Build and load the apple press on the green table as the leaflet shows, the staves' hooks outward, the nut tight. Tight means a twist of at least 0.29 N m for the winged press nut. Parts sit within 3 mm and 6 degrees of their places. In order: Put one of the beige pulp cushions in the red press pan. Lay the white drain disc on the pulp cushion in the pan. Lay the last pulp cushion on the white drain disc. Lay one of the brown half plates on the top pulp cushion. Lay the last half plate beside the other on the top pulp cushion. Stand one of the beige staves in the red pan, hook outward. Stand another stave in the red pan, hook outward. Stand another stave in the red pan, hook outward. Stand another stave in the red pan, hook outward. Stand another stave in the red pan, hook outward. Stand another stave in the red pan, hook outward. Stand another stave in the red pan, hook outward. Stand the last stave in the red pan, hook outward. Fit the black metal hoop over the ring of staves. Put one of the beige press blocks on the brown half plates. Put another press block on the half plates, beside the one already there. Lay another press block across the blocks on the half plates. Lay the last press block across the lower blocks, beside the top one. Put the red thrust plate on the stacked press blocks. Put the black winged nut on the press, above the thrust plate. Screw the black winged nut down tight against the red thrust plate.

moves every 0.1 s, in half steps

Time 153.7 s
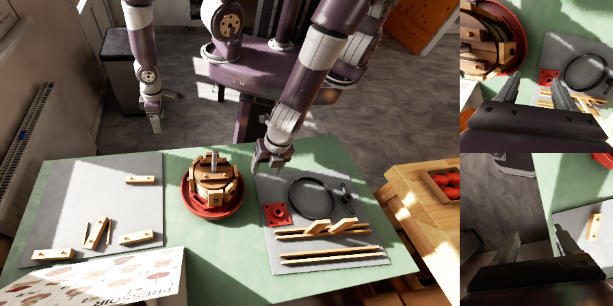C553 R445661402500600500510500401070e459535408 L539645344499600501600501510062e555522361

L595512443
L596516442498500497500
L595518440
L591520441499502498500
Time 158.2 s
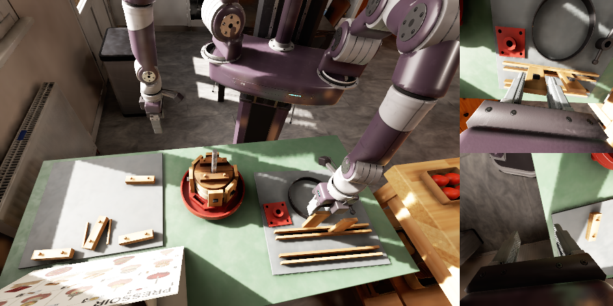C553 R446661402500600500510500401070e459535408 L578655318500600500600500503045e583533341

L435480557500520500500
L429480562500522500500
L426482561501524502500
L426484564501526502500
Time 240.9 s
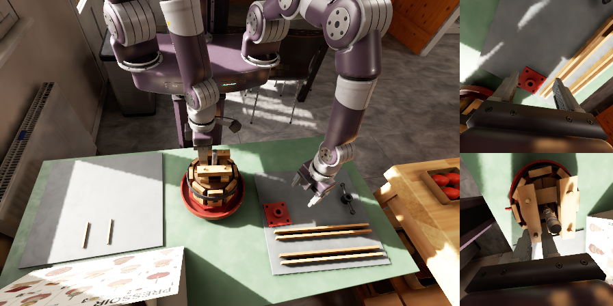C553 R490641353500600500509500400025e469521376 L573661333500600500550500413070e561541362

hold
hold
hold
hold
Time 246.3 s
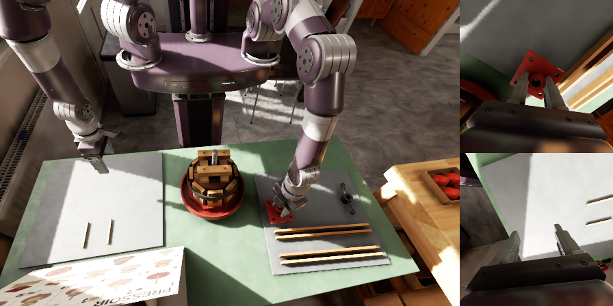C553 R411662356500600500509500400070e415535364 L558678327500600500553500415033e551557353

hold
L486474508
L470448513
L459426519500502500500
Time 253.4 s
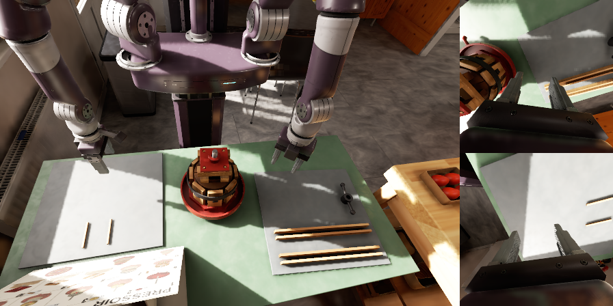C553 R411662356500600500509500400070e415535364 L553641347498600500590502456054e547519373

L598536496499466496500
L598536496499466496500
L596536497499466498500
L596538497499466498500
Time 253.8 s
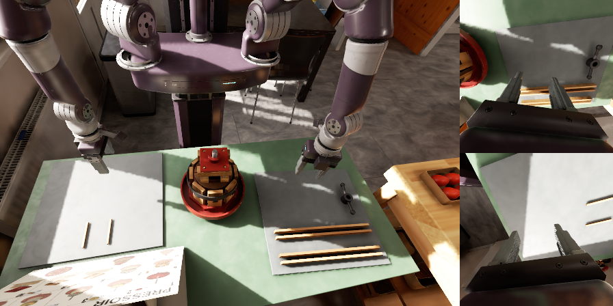C553 R411662356500600500509500400070e415535364 L574649345499600500598501481054e562528371

L594540499500468497500
L593542500500468497500
L594540499499466498500
L596540500499468498500
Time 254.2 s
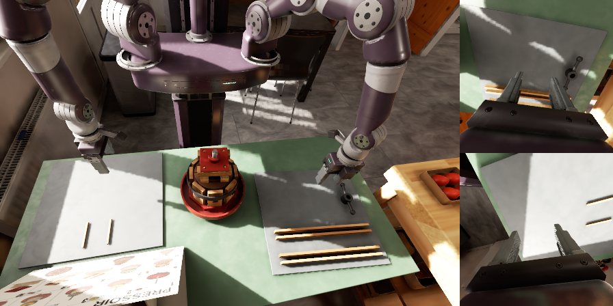C553 R411662356500600500509500400070e415535364 L598659344498600500600502509054e576539371

L597540499500468497500
L597540499500468497500
L593540500499470496500
L583538500498474497500
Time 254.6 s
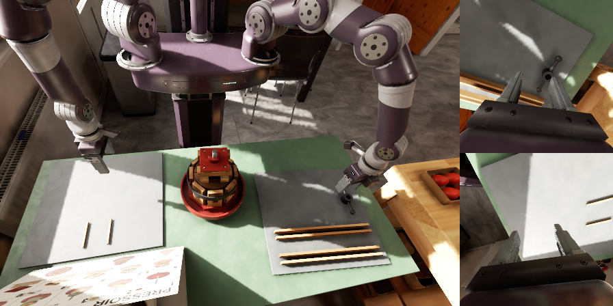C553 R411661356500600500509500400070e415535364 L616667344499600500596501529054e587554373

L566532500499480498500
L547526502500486497500
L525522503500492497500
L506520501
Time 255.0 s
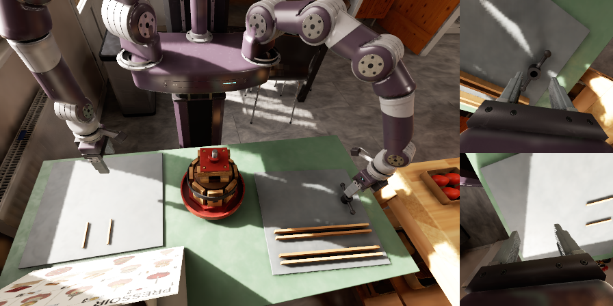C553 R412661356500600500509500400070e415535364 L627673344499600500592501540054e592565375

L500512500
hold
hold
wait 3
L496498501
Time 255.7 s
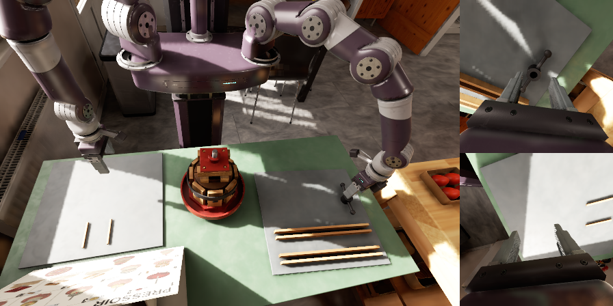C553 R411661356500600500509500400070e415535364 L627675344500600500592500540054e592566375

hold
hold
hold
L495516496
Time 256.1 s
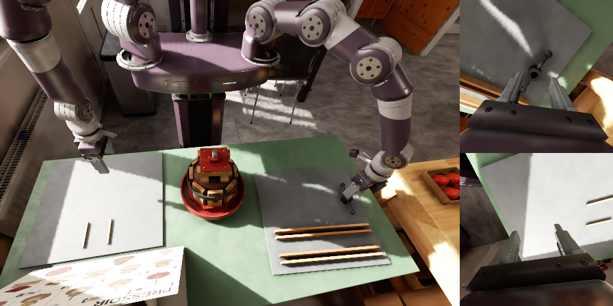C553 R411661356500600500509500400070e415535364 L627676344500600500592500540054e592566374

L492534493
L495544494
L498544497
L497536502
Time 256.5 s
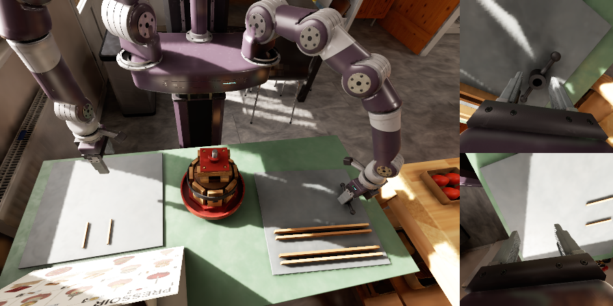C553 R411661356500600500509500400070e415535364 L626686342499600501592500540054e591576374

L497522502
L498510501
hold
hold
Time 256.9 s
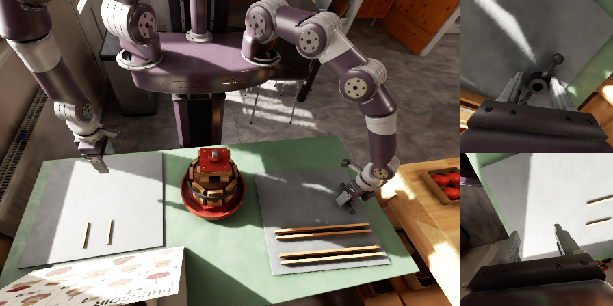C553 R411661356500600500509500400070e415535364 L626688342500600500592500540054e591579374

L500498503499500498460
L500498503499500498460
L498496501500500500461
hold
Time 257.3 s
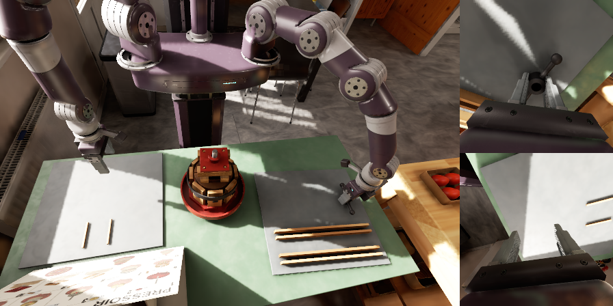C553 R411661356500600500509500400070e415535364 L626688342500600500592500540031e591579374

L498494501
L498480501
L497464502
L498460501
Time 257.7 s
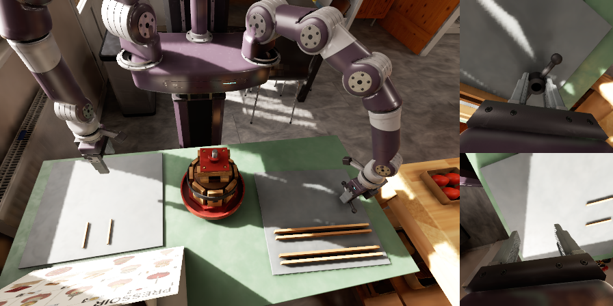C553 R412661356500600500509500400070e415535364 L626683342501600500592500540031e591575374

L497466502
L498480501
hold
hold
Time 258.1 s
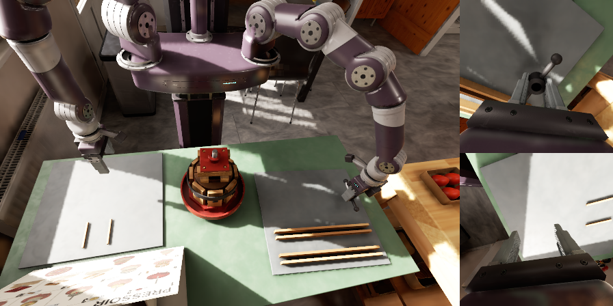C553 R411661356500600500509500400070e415535364 L626680342500600500592500540031e591571373

hold
L477484503
L452472506
L432462506
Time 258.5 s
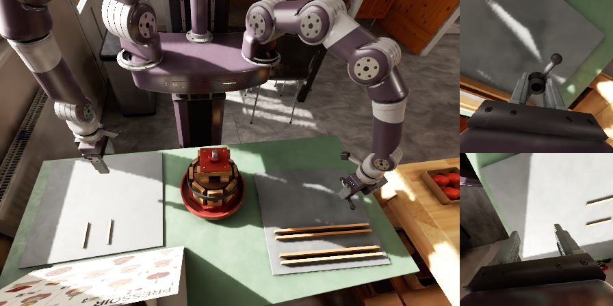C553 R412661356500600500509500400070e416535364 L619677343501600500592499540031e589565373

L417454503
L410446503
L410442503
L409442506
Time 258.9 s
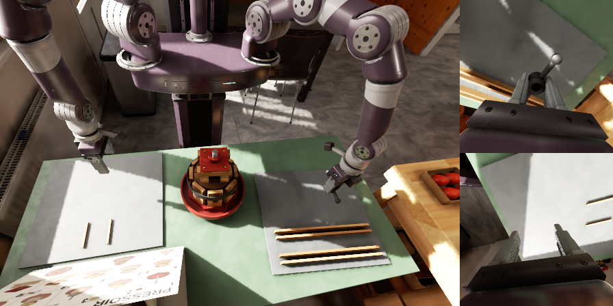C553 R411662356500600500509500400070e416535364 L602667343501600500592499540031e580549370

L406446509
L408446507
L411446505
L411448505
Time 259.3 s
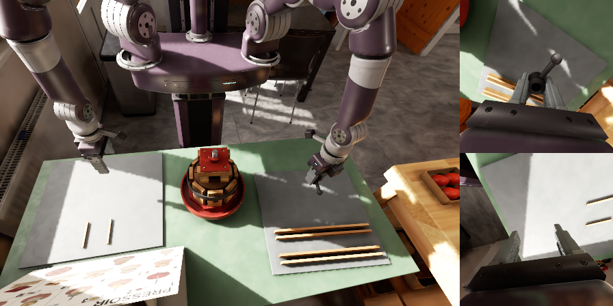C553 R411662356500600500509500400070e416535364 L580654344501600500592499540031e567535369

L411448502
L410448503
L408448505
L408448505
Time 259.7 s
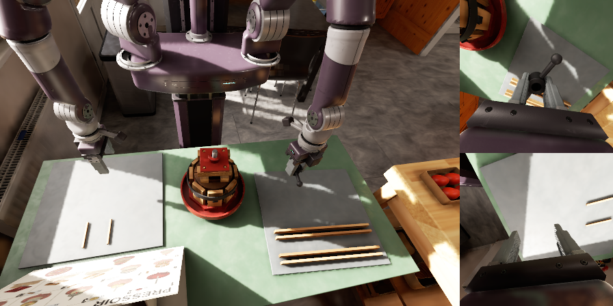C553 R411662356500600500509500400070e416535364 L560643345501600500592499540031e552523372

L408448505
L405448504
L405450504
L406452506
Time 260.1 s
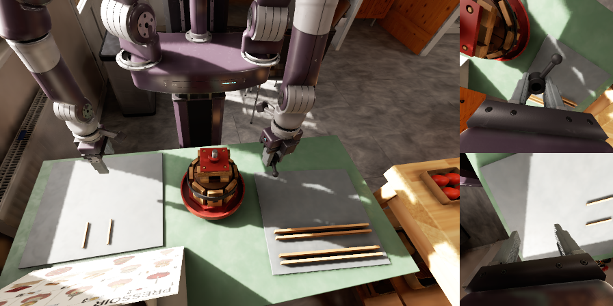C553 R411662356500600500509500400070e416535364 L539632345501600500592499540031e538514377

L406454506
L405454507
L405452507
L408454505
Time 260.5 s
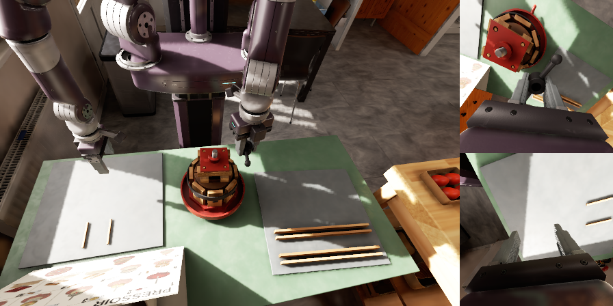C553 R411662356500600500509500400070e416535364 L518622346501600500592499540031e526508384

L408458502
L420472503
L431488505
L452506504
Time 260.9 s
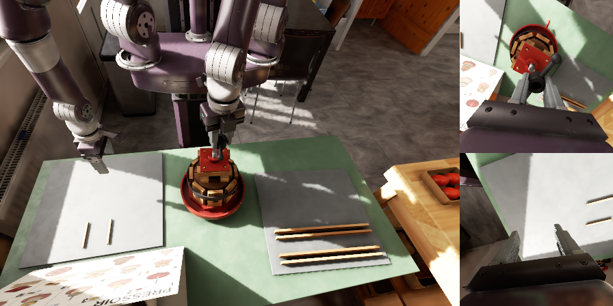C553 R411662356500600500509500400070e416535364 L502618347501600500592499540031e518506387

L474518502
L491520502
L498514504
L500508503
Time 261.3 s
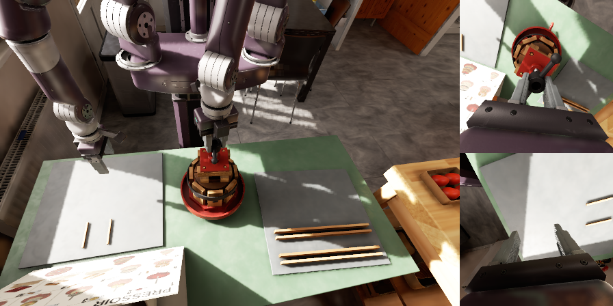C553 R411662356500600500509500400070e416535364 L499622347500600500592500540031e516509385

L500504503
L501500504
hold
L502498503
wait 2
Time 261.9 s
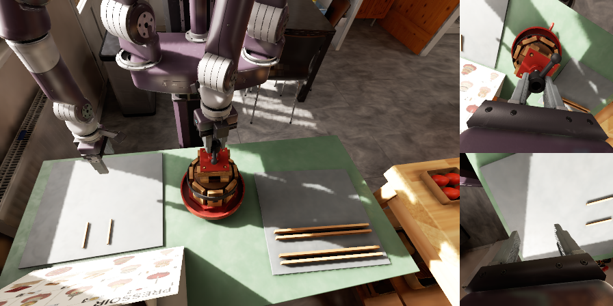C553 R411662356500600500509500400070e416535364 L499623347500600500592500540031e515509385

hold
hold
hold
L505498504
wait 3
L502498503
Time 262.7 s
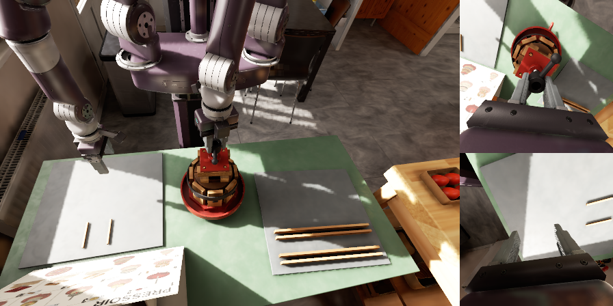C553 R411662356500600500509500400070e416535364 L500623347500600500592500540031e516509385

L502500503
L502504503
L504506502
L504506502
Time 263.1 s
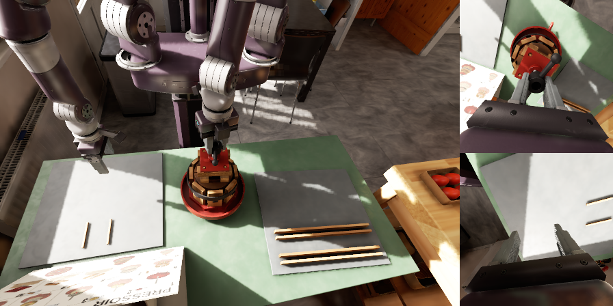C553 R411662356500600500509500400070e416535364 L500625347500600500592500540031e515510384

L504504502
hold
hold
hold
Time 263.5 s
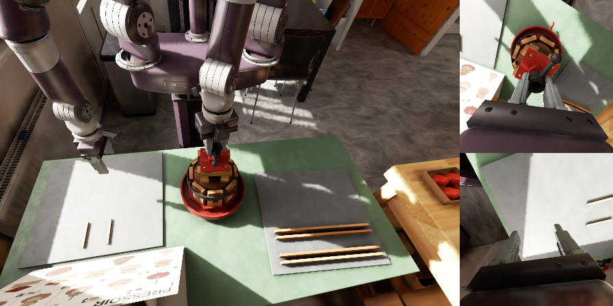C553 R411662356500600500509500400070e416535364 L500625347500600500592500540031e515510383

L505498504500528500500
L504498502500558500500
L504500502500582500500
L502500503500602500500
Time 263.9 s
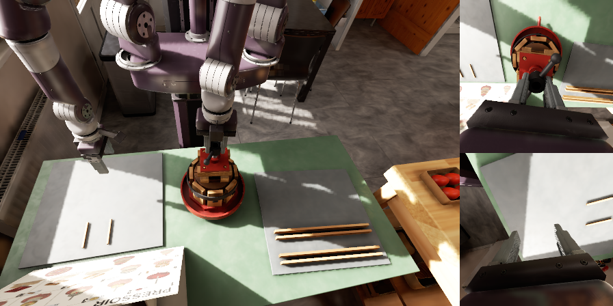C553 R411662356500600500509500400070e416535364 L500625347500600500600500491031e515510383

L504500505500610500500
L504500505500612500500
L505498504500614500500
L505498504500614500500
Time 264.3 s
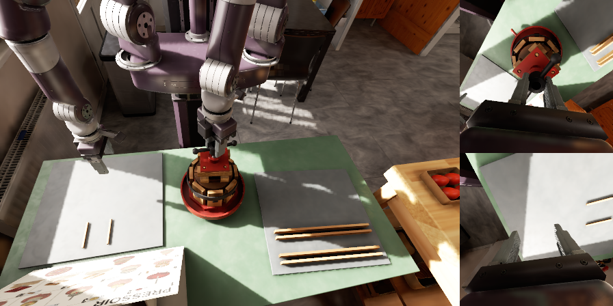C553 R411662356500600500509500400070e416535364 L500625347500600500557500418031e515510383

L505498504500610500500
L505498504500606500500
L505498504500596500500
L505498504500582500500
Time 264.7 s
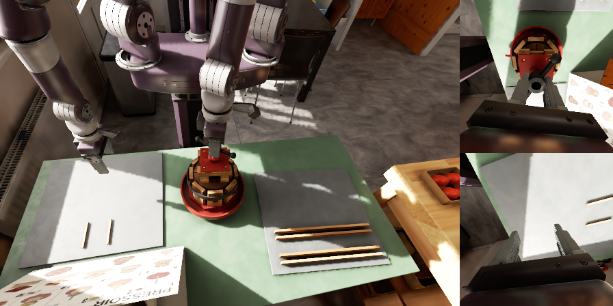C553 R411662356500600500509500400070e416535364 L500626347500600500484500401031e515511383

L505498504500564500500
L505498504500550500500
L505498504500532500500
L505498504500518500500
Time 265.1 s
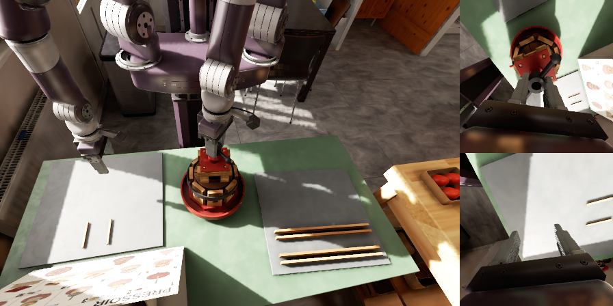C553 R411662356500600500509500400070e416535364 L500626347500600500453500412031e515511383

hold
L504498502500502500500
hold
hold
L505500504500500500515
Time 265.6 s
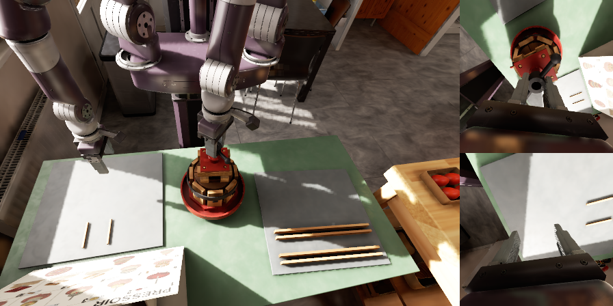C553 R411662356500600500509500400070e416535364 L500626347500600500450500413031e515511383

L505496504
L502482503
L500466503499500498500
L500468503
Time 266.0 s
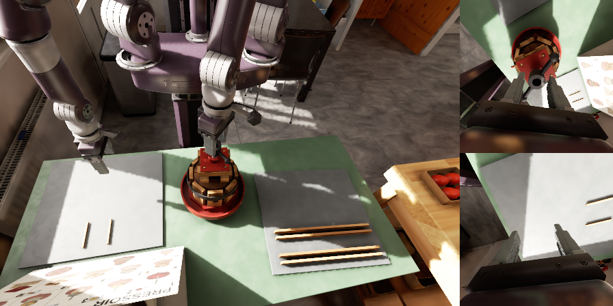C553 R411662356500600500509500400070e416535364 L500621347500600500450500413046e516508385

L498476501502500499460
L486484485500500500460
L471494469500500500475
L467500463
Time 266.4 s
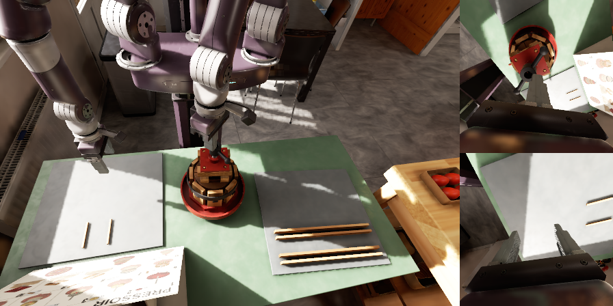C553 R411662356500600500509500400070e416535364 L495619343501600500450501413000e515509385

L468506464
L472518489498496501500
L476526515498492501500
L484522545498488501500
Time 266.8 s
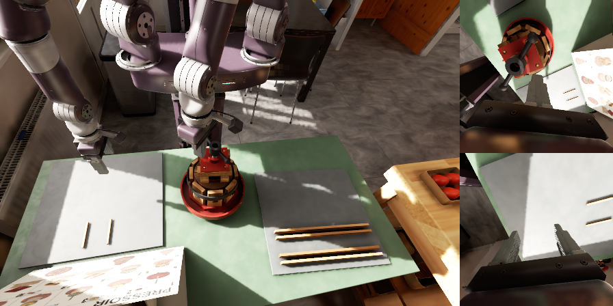C553 R411662356500600500509500400070e416535364 L489623342501600500454501411000e510513381

L492516566498484501500
L515508576498480501500
L542504579501476502500
L568504556501476502500
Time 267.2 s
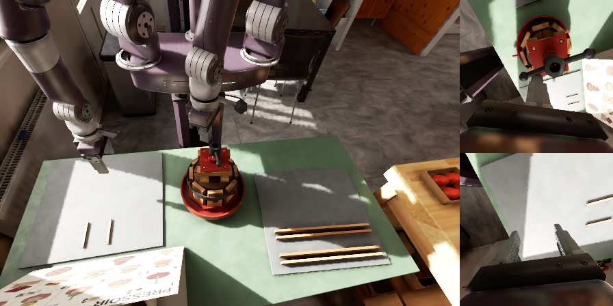C553 R411662356500600500509500400070e416535364 L494625357500600500469500405000e511509388

L587502525502476499500
L585498483502474499500
L568496448502474499500
L538498421502476499500e516514452
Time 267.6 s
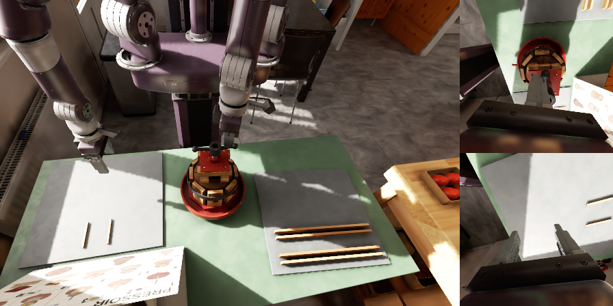C553 R411662356500600500509500400070e415535364 L509625353500600501486500401000e520508386

L505500411499476498500
L467504420498474497500
L436506443499474498500
L419502479497476500500
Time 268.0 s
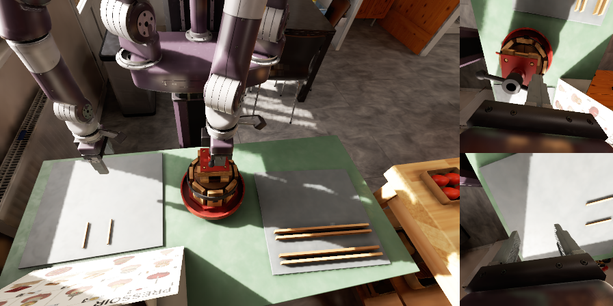C553 R411662356500600500509500400070e416535364 L501626336501600501507501400000e516514376

L414498515498476501500
L434498552498476501500
L463500581498476501500
L502500589500474503500
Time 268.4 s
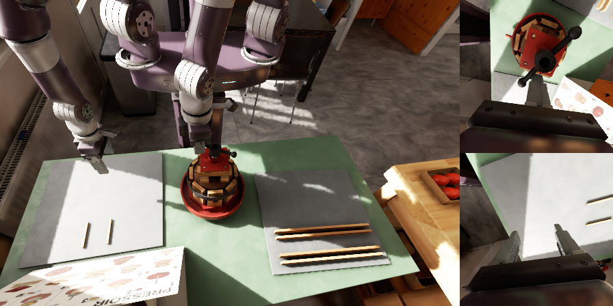C553 R411662356500600500509500400070e416535364 L489627348501600500526500403000e508513382

L540500583501474502500
L572498561501476502500
L587498529501476502500
L584500489502476499500
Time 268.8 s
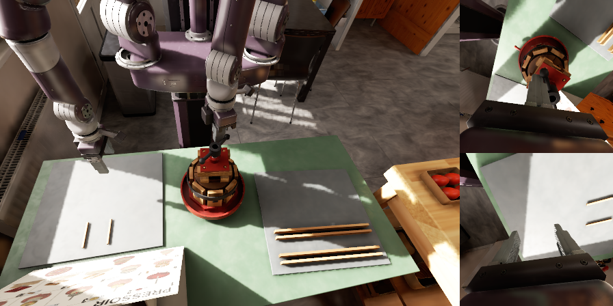C553 R411662356500600500509500400070e416535364 L504627357499600500544500410000e516508388

L572502456502476499500
L542502433502474499500
L505502418499474498500
L465502424499476498500
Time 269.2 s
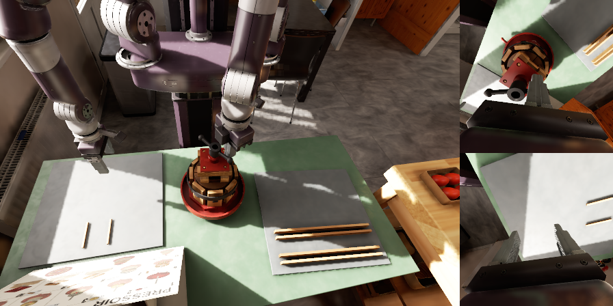C553 R411662356500600500509500400070e415535364 L509627342500600501561501421000e521511380

L431500442499476498500
L415498477497476500500
L415496517497476500500
L433496551498474501500
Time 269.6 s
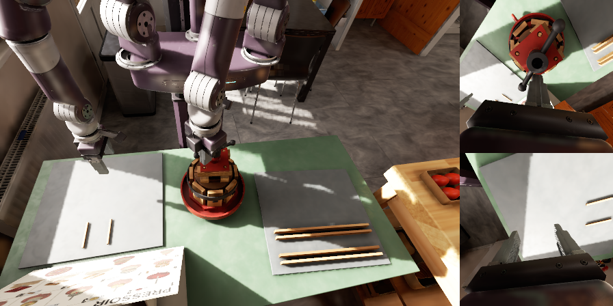C553 R411662356500600500509500400070e416535364 L492627340501600501575500434000e511515377

L457496573498474501500
L501504587501476502500
L533508583501478502500
L531506554501486502500
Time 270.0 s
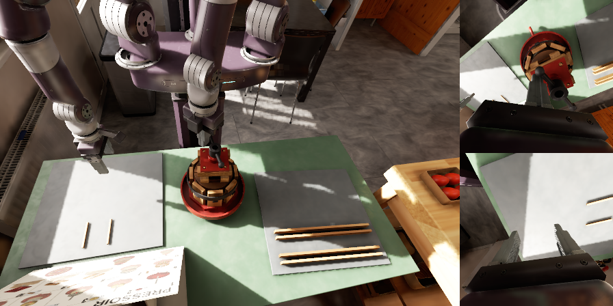C553 R411662356500600500509500400070e416535364 L492628356500600500585500448000e510511385

hold
hold
hold
hold
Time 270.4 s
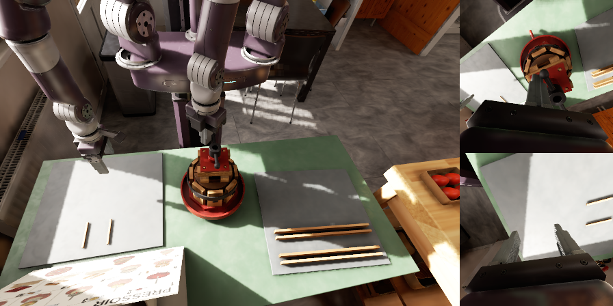C553 R411662356500600500509500400070e415535364 L493629357500600501586500448000e510510386

L540500510500490500500e526500511
L578500514500478500500e546494511
R504496502 L587500489500474500500e548498494
L577500456500474500500e539506473
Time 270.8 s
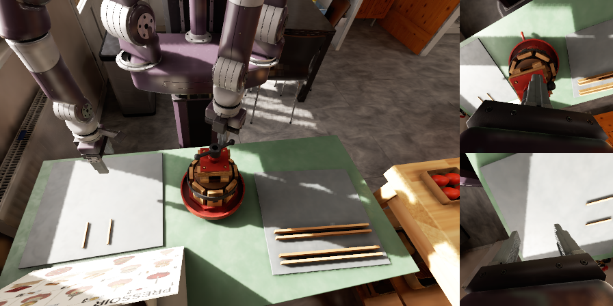C553 R411661356500600500509500400070e416535364 L507629355499600501593501462000e518510386

L546498428499476498500e523516460
L510498414500476497500
L469498420499474498500
L439500436499474498500
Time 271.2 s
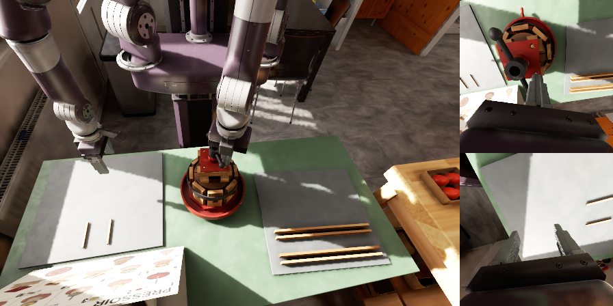C553 R411662356500600500509500400070e416535364 L506629338500600502598501481000e519515378

L420500478499476498500
L415498514496474501500
L431498555497474502500
L459498584498476501500
